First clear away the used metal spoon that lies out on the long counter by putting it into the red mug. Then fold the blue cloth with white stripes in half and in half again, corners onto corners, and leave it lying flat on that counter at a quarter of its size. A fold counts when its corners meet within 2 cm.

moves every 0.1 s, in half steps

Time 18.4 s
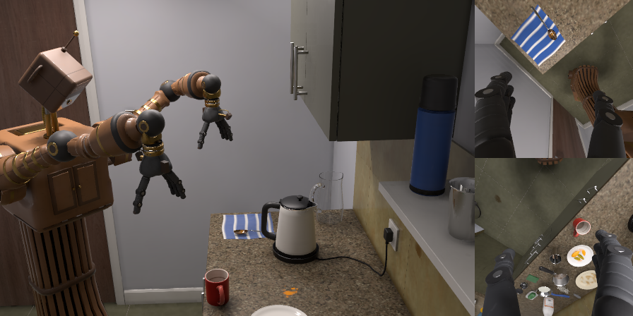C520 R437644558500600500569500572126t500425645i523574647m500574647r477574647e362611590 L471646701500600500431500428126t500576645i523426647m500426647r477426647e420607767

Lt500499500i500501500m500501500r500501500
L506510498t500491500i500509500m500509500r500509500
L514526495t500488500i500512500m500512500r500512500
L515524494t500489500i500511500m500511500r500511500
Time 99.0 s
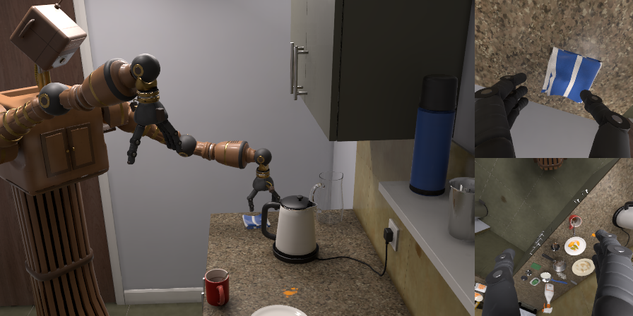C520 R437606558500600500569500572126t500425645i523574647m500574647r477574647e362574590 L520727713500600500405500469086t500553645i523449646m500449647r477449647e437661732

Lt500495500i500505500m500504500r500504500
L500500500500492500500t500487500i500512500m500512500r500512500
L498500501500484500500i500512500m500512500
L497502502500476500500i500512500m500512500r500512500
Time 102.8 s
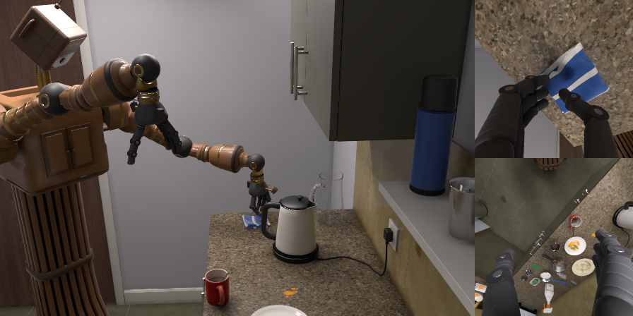C520 R438606558500600500569500572126t500425645i523574647m500574647r477574647e362574590 L517733715506600506436508423016t500517645i523484646m500484646r477485646e432664738

L499524503503522498500i500501500m500501500
L498526501502510499500
L500522500
L500516500t500502499i500498500m500498500r500498500
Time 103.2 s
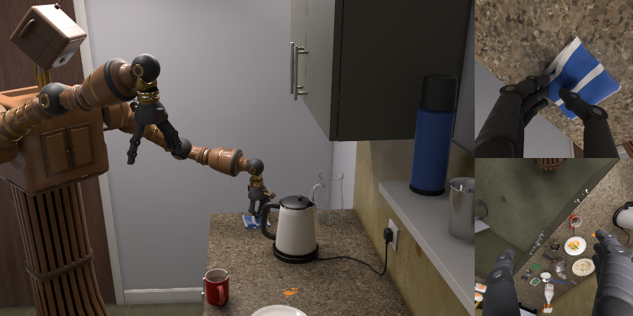C520 R438606558500600500569500572126t500425645i523574647m500574647r477574647e362574590 L517739716507600507429510431015t500517645i523485646m500485647r477484646e431666736

L501508502
L502502503498500501500t500504500i500496500m500496500r500497500
L502500503498500504500t500504500
L502500503496500505500t500506500i500496500m500496500r500496500
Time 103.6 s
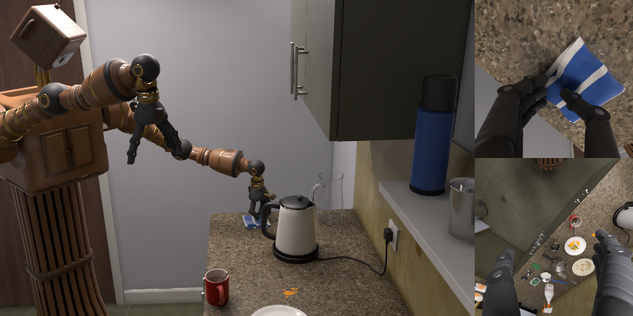C520 R437606558500600500569500572126t500425645i523574647m500574647r477574647e362574590 L517740716506600506428508431020t500520645i523482647m500482647r477482646e432666735

L502500503495500503500i500497500
L503500505495500503500t500505500
L502502503493500507500
L501502502491500508500
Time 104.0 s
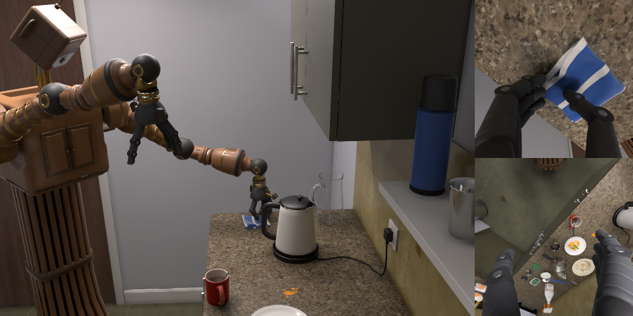C520 R437606558500600500569500572126t500425645i523574647m500574647r477574647e362574590 L518740717503600502428503431026t500524644i523479647m500480646r477479646e434664733

L500502500495500506500t500496500i500502500m500502500r500502500
L499502498t500491498i500504499m500504499r500504499
L498502497t500489497i500506499m500505499r500505499
L495502496t500490497m500505499r500505499
